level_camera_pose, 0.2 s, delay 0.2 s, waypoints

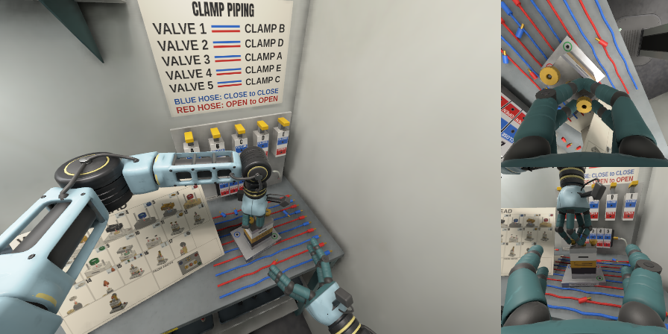R 112 462 205, -51 -7 86, 86 0 51, 112, tips 19 -66 131, 19 66 131, -19 66 131, -19 -66 131. L 15 467 319, 3 100 1, -24 1 -97, 0, tips 19 3 130, 19 -5 130, -19 -15 130, -19 15 129. Base. Camera 1473, 0 62 78, 100 0 0
R528616301449493586586500551112t500500500i500500500m500500500r500500500 L504617330503600501476501403000t500500500i500500500m500500500r500500500 B500500500

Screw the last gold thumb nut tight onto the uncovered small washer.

R528616301448493585586499552112 L503617327502600499429501430000t500488493i500519489m500518492r500482492 B500499500
